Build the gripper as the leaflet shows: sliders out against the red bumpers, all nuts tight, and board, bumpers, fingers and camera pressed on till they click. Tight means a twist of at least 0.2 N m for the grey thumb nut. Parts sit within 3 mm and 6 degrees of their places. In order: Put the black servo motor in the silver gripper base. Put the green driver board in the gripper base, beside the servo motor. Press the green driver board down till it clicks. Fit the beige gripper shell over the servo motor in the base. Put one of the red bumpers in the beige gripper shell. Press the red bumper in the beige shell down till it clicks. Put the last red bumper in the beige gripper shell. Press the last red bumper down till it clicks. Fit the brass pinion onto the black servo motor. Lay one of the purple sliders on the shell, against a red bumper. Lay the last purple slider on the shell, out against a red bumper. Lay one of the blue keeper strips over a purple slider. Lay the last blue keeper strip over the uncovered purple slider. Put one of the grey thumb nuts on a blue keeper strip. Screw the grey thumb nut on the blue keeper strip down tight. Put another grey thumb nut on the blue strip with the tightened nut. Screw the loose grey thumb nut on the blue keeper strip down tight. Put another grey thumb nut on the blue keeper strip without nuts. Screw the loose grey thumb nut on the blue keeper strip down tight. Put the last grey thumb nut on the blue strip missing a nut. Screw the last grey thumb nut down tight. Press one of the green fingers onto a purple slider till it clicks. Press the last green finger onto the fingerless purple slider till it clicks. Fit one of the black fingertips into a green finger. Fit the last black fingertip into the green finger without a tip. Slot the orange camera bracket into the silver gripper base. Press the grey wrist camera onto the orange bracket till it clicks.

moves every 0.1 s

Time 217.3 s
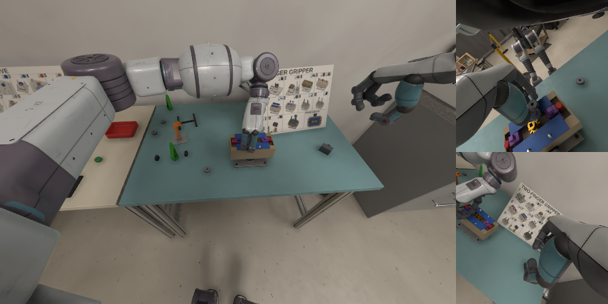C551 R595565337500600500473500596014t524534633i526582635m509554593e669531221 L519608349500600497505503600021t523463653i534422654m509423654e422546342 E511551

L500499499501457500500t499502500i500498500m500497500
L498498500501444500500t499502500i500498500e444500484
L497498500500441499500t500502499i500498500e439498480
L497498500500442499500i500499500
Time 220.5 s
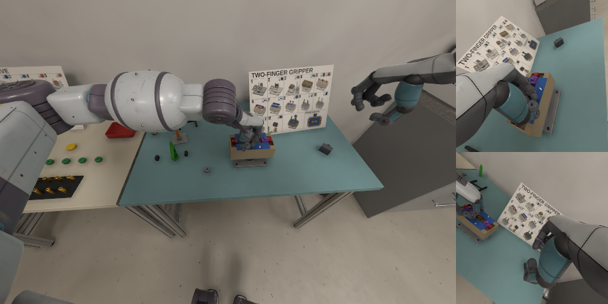C551 R595565338500600501473500596014t524534633i526582635m509554593e670531221 L519608349500600500425500434017t523461653i533424654m509423654e385554327 E511551

L499500501499543498500i498510496e483462494
L500500502499540498500t501477493e492454499
L501500502499536499500t500479493i499510497m500512495e502467503
L501500503499534499500t499479493
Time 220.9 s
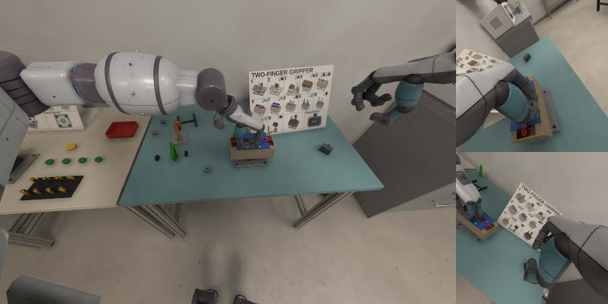C551 R595565337500600500473500596014t524534633i526582635m509554593e669531221 L518607349501600500402501482016t524460653i534425654m508424654e381539326 E511551

L501500502498534499500i499509497m500510496e509499506
L501500502498535499500t498480493i498508497m500509496
L502500502499536499500t498481494i498507498e520509511
L502500502499538499500
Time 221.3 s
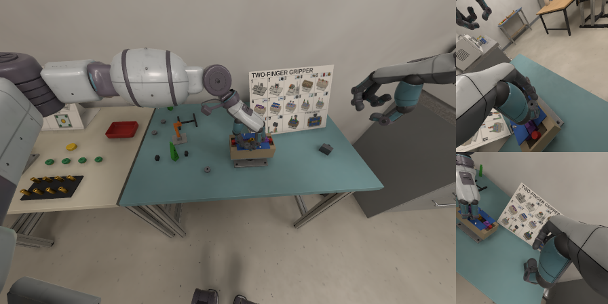C551 R595565338500600500473500596014t524534633i526582635m509554593e670531221 L518608349502600499405502530016t524460653i533424654m508423654e386541329 E511551

L502500501499544500500t498482494m500509497
L503501501499550501500e545514521
L503501501499555501500t497482495e555507523
L504501501499558501500
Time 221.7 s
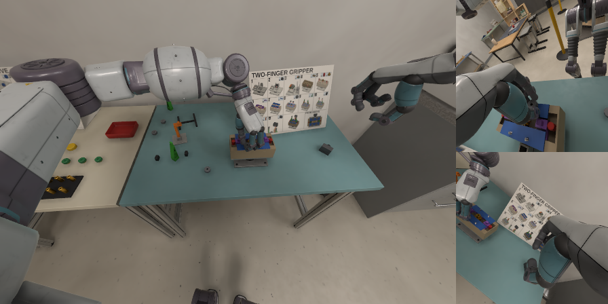C551 R595565338501600500473500596014t524534633i526582635m509554593e670531221 L518608349502600498447503585016t523460653i533424654m508423654e401547336 E511551

L503501500499560501500e565500521
L503501500499558501500t497484495i499507498m500508497
L503501499500539502500t497484495i499506498
L503501499500517502500t497485495
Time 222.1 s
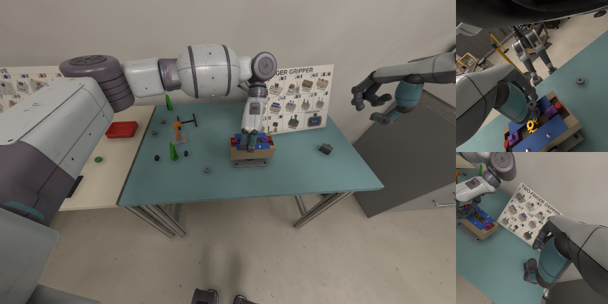C551 R595565337500600500473500596014t524534633i526582635m509554593e669531221 L518608349501600497508503600016t523460653i534424654m508423654e421547342 E511551

Li499505498m500507497
Lt496486495
hold
Lt498492498i499503499m500504498
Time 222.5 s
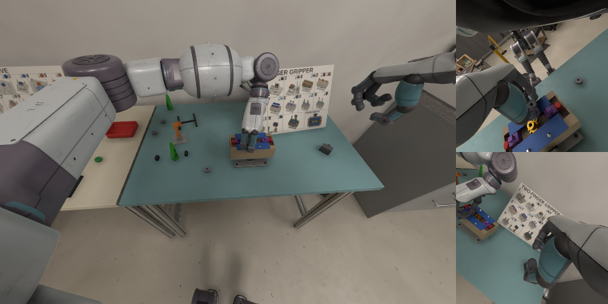C551 R595565337500600500473500596014t524534633i526582635m509554593e670531221 L519608349500600497509503600017t522460653i534424654m508423654e423547342 E511551

Lt500499500i500501500m500501500
Lt500501500i500499500m500499500
L502501499500499500500
L502501499500489500500t500501500i500499500m500499500e491498498
L501500499500469500500i500499500m500499500
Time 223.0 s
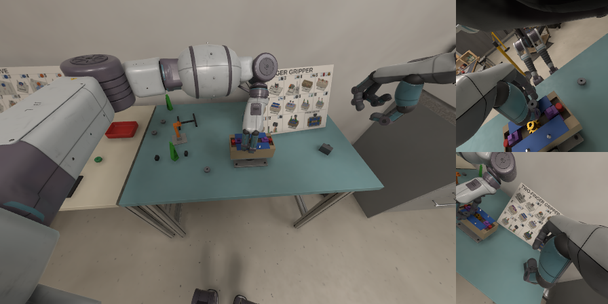C551 R595565337500600500473500596014t524534633i526582635m509554593e669531221 L519608349500600497499503600021t523463653i534422654m509422654e422547342 E511551

L499498499501451500500t499503500i500497500m500496500e452500488
L498498499500442499500i499497500m500497500
L498498500500441499500e439496479
L498498499500443499500i499500500
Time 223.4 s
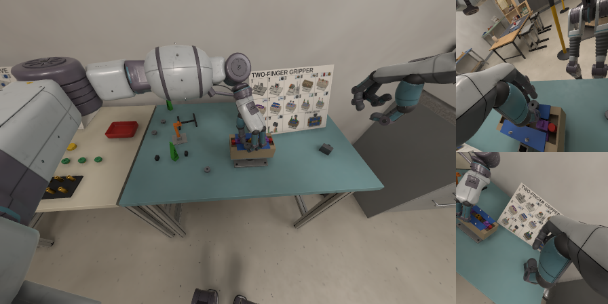C551 R595565337500600501473500596014t524534633i526582635m509554593e670531221 L519607349500600498429501570027t522466653i533419654m509419654e402546336 E511551

L499498499501447498500e448486477
L500499499501455498500i501500500
L500499499500461498500t499500500i501499500e471483485
L499501499500464499500
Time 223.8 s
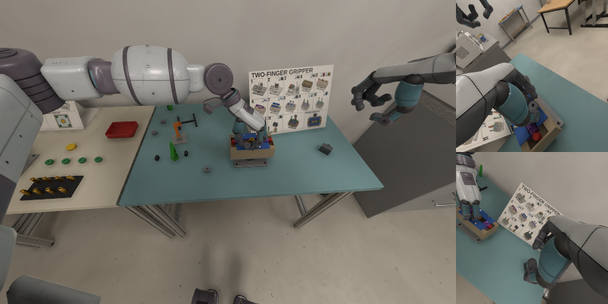C551 R595565337500600500473500596014t524534633i526582635m509554593e670531221 L519607349501600498401501516027t522466653i534419654m509419654e387540329 E511551

L499501499501465499500
L500500499501467499500
L500499499501468499500e491504494
L500500499501467500500e492525495
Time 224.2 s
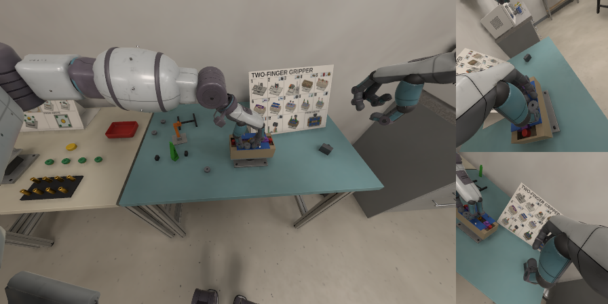C551 R595565337500600500473500596014t524534633i526582635m509554593e669531221 L518607349501600499404501471027t521466653i534419654m509419654e381536326 E511551

L501502499501464500500e497544497
L501501500502461500500e506551500
L501501500502457500500
L501500500502453500500
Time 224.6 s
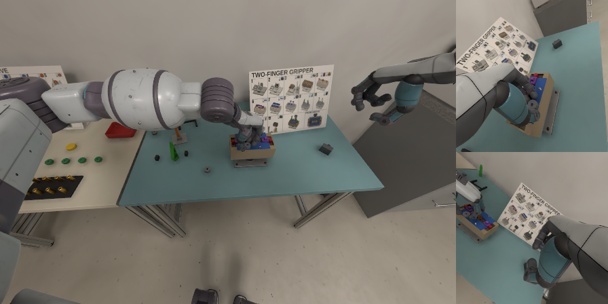C551 R595565337500600500473500596014t524534633i526582635m509554593e670531221 L519607349502600499434500424027t521466653i534419654m509419654e383552326 E511551

L501500500502453501500
L501501500502468501500
hold
hold
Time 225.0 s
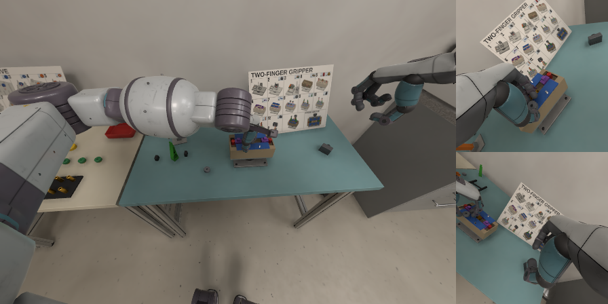C551 R595565337500600500473500596014t524534633i526582635m509554593e669531221 L519608349501600501466501406027t521466653i534419654m509419654e392557331 E511551

hold
hold
hold
Lt500498500m501502500
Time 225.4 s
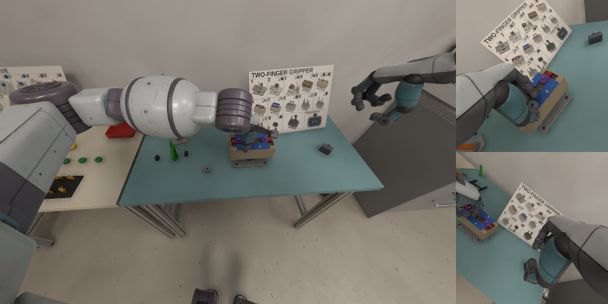C551 R595565337500600500473500596014t524534633i526582635m509554593e669531221 L519608349501600501466501406027t521466653i534419654m509419654e393557331 E511551

Lt500494500i500504501m501505500
L500500500500501500500
L500500500500504500500t500499500i499504500m500505500
L500500500499520500500i499506500m499500500
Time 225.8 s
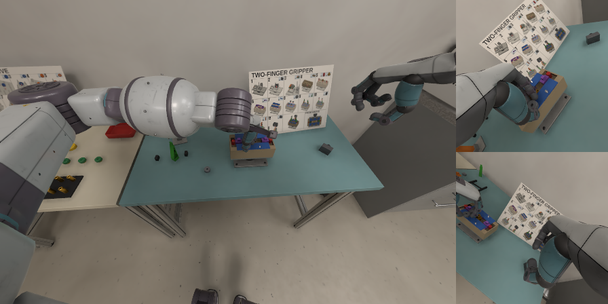C551 R595565337500600500473500596014t524534633i526582635m509554593e670531221 L519608349500600501461501408021t521464654i534423655m509422655e393557331 E511551

L500501500499537500500i500506499
L499501500499546499500i500506500e466487483
L498500500499545499500t500492498i500503499m500505498e474478488
L499499501499543499500t501482495i498506497m500510496e482463494
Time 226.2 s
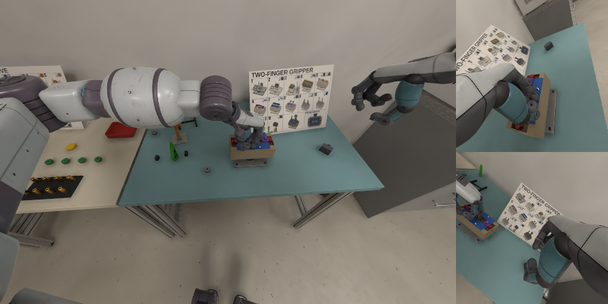C551 R595565337500600500473500596014t524534633i526582635m509554593e670531221 L519608348500600500416500446018t522463653i534426655m509422655e383552326 E511551

L499500501499540499500t502473491i498511495m500515494e493455499
L499499502499536498500t502473491i498512495e499466501
L499499502499534499500
L500499502499534499500t501474491
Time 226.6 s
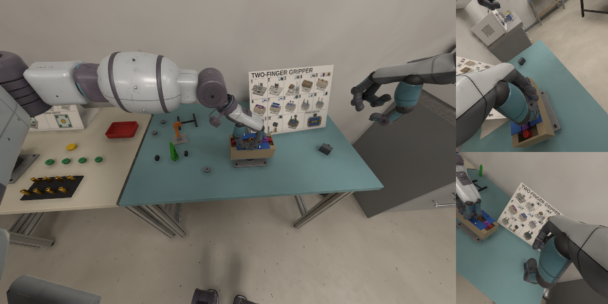C551 R595565338500600500473500596014t524534633i526582635m509554593e669531221 L518608349501600500400501494016t523461653i534427654m510423655e381540326 E511551

L501499502498536499500e514504509
L501499502498537499500
L501499502499539500500
L502500502499545500500e536514518
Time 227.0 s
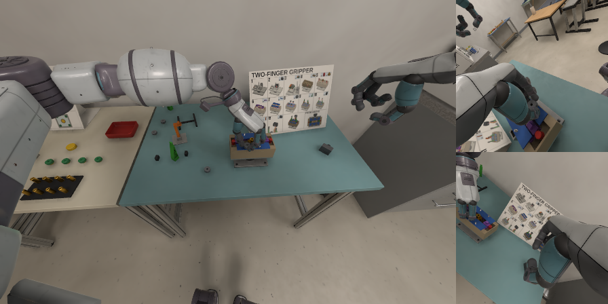C551 R595565337500600500473500596014t524534633i526582635m509554593e670531221 L518608349502600499410503544016t524461653i534427654m510423655e388543330 E511551

L502500502499551500500
L502500502499556501500e556507523
L503500501499559501500
L503500501500560501500t498475491e564498520
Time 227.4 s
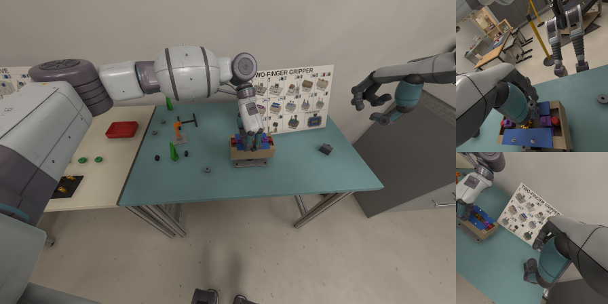C551 R595565338501600500473500596014t524534633i526582635m509554593e670531221 L519608349503600497467504594016t526461653i534426654m509424654e408548338 E511551

L503500500500556501500
L502499500500537502500
Lt494476491i497514495
L501500500
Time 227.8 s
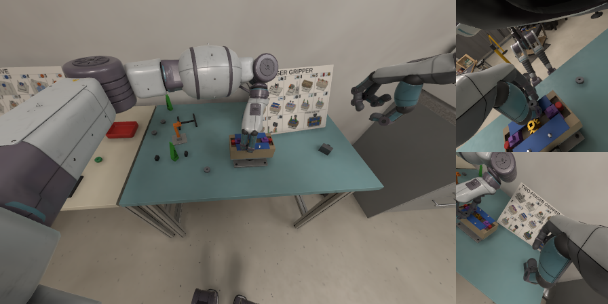C551 R595565338500600500473500596014t524534633i526582635m509554593e669531221 L519608349501600497509503600015t528460653i534425654m509426654e422547342 E511551

L501500500500501501500t491475491m499510495
Le503496501
hold
Lt490476491
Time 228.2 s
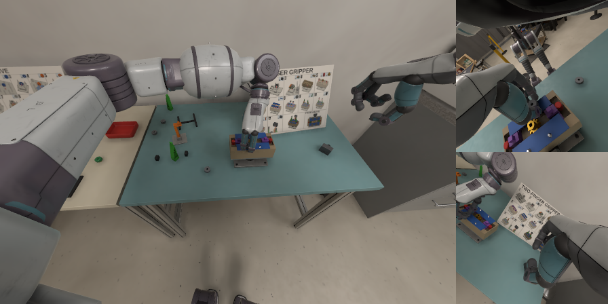C551 R595565338500600500473500596014t524534633i526582635m509554593e670531221 L519608349500600497509503600014t527460653i534425654m508426654e423546343 E511551

hold
Lt494488496i499507498m500505498
L501499500500500500500t501500500i500500501m500501500
Lt501501500i500499500m500499500
L501500500500499500500
Lt499500500i500500499
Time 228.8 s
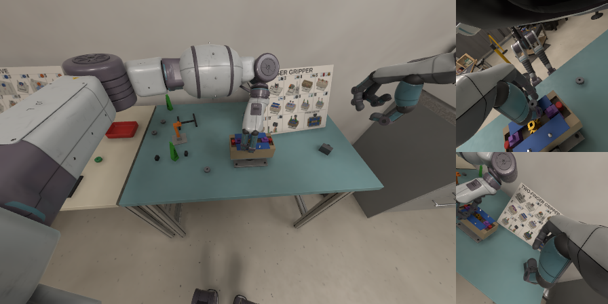C551 R595565338500600500473500596014t524534633i526582635m509554593e669531221 L519608349500600497508503600018t529462653i535422655m508424654e423546343 E511551

L500500500t499501500i500500499m500499500
L500500499500488500500t499503500i499497500m500496500
L500499499501467500500t499504500i499497500m500496500e468502493
L499499500501450500500i499497500e450501487
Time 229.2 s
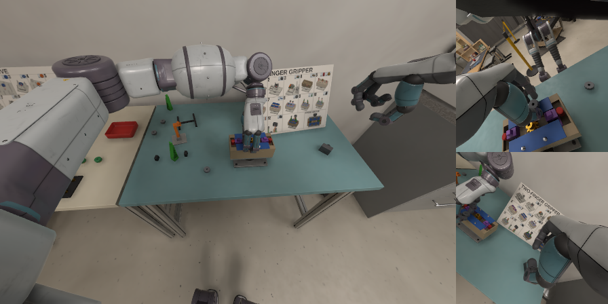C551 R595565337500600500473500596014t524534633i526582635m509554593e669531221 L519608349500600498480502598025t528466653i534420655m508421654e418546341 E511551

L497498500500443499500i500499500m500499500e441498482
L497497500500442499500t499500500
L498498499500443499500t497499500m501499500e442492477
L499499499501447498500t495499500i500499500m501498500
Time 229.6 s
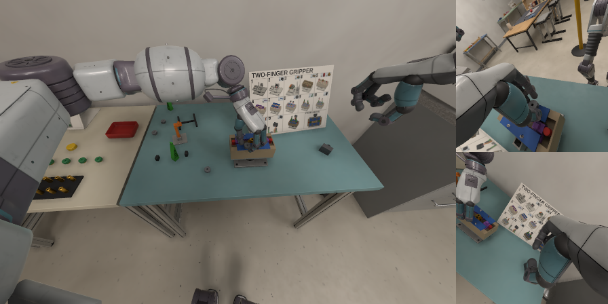C551 R595565338500600500473500596014t524534633i526582635m509554593e670531221 L519608349500600498416501554026t526466653i534419655m509420654e397545334 E511551

L500499499501454498500e460485481
L500500499500461498500t497500500
L500501500500466498500t498500500e478483488
L499501500501478498500
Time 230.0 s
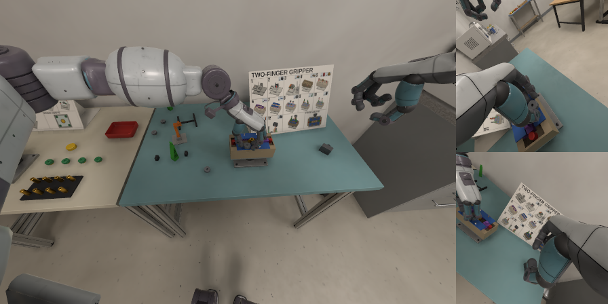C551 R595565337500600500473500596014t524534633i526582635m509554593e670531221 L519607349501600498400501505027t522466653i534418655m509418654e385538328 E511551

Lt499500500
L500501500500498499500
hold
hold
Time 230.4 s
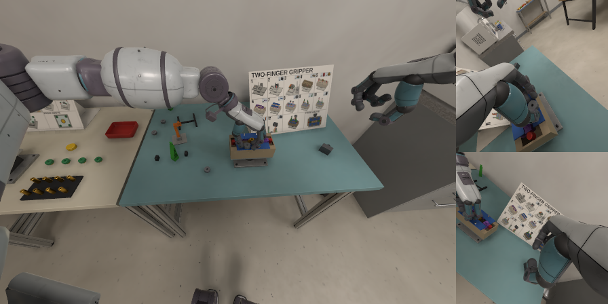C551 R595565337500600500473500596014t524534633i526582635m509554593e669531221 L519608349502600499400502501027t522466653i534418655m509418654e383537327 E511551

hold
Lt500496500i500504500m500503500
L500500500500501500500t500495500i500505500m500504500
L500500500t500498500i500505500m500504500
L500500500500504500500t500501500i500505500m500504500
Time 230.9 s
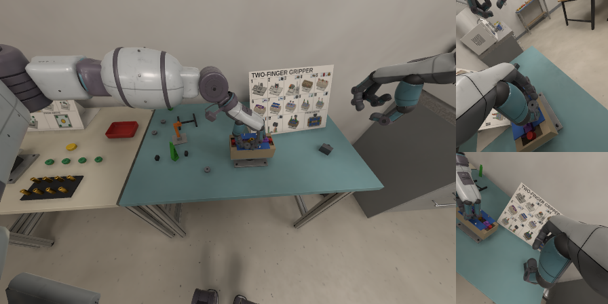C551 R595565338500600500473500596014t524534633i526582635m509554593e670531221 L519608349503600499400503502022t522464654i534423655m509422654e383537327 E511551

L500500500500516500500i500505500m500504500e507514504
L500500500500529500500i500503500m500501500
L500501501500537500500t501489497i499504498m500503498
L500501501500544500500t502478494i498508497m499507497
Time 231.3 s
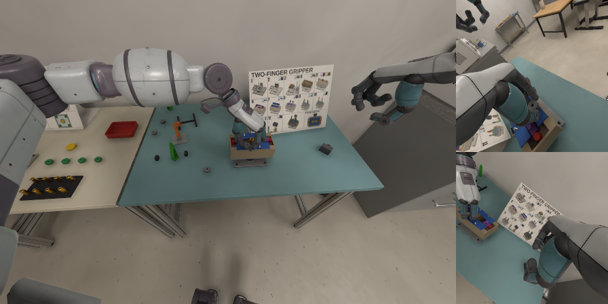C551 R595565337500600500473500596014t524534633i526582635m509554593e669531221 L519607349503600499406503535020t522464653i534425655m509424654e388543330 E511551

L500501501500550501500t502472491i497512495m499511495e544512520
L501500500500555501500i497514495
L502500500500558501500t498477492i498515495m500510496e560502523
L502501500499559502500t496477492
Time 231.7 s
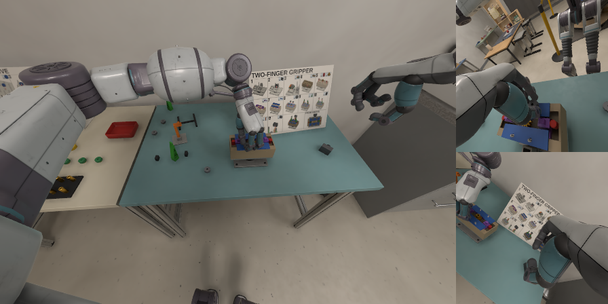C551 R595565338500600500473500596014t524534633i526582635m509554593e669531221 L519608349503600498454503589015t528460653i534424655m508426653e406548337 E511551

L502500500500558502500t494477492e562494518
L501500499500542502500
Lt490477492m501506497
L498501500501505502500
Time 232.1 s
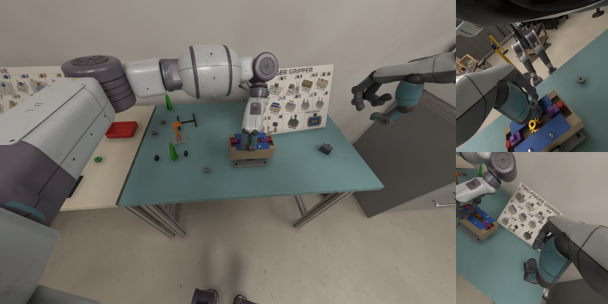C551 R595565337500600500473500596014t524534633i526582635m509554593e669531221 L519608349502600496509503600014t530460653i535423655m508429652e422547342 E511551

Lt489476491m501504498
hold
Lt495486496i498510497m500502499
Lt499498500i500502500m500501500
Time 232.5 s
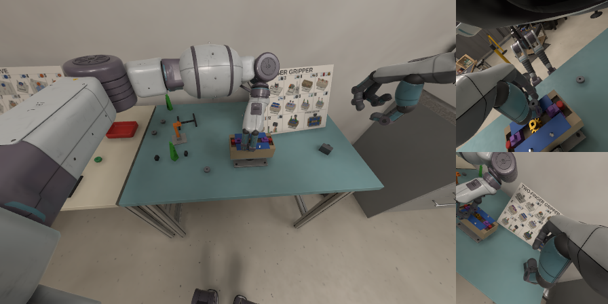C551 R595565337500600500473500596014t524534633i526582635m509554593e669531221 L519608349501600497509503600014t529461653i535423655m508429652e423547342 E511551

Lt500501500i500499500m500499500
hold
Lt499500500m500499500
Lt499500500i500499500m500499500
Lt500504500i500496500m500496500
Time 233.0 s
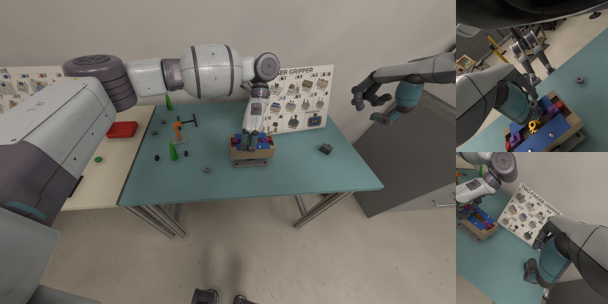C551 R595565337500600500473500596014t524534633i526582635m509554593e669531221 L519608349501600497510503599019t530463653i535421655m508427653e423547343 E511551

Li500496500m500495500
Lm500495500
Lt500500499
Lt500499500m500499500
Lt496499500m501498501
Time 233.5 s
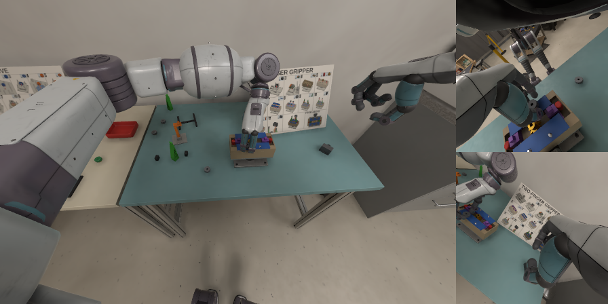C551 R595565337500600500473500596014t524534633i526582635m509554593e670531221 L519608349500600497510503599026t530466653i535417655m508422653e423547342 E511551

Lt494500500i499500499m501497501
Lt494501500
Lt496501500
Lt497501500m500499501
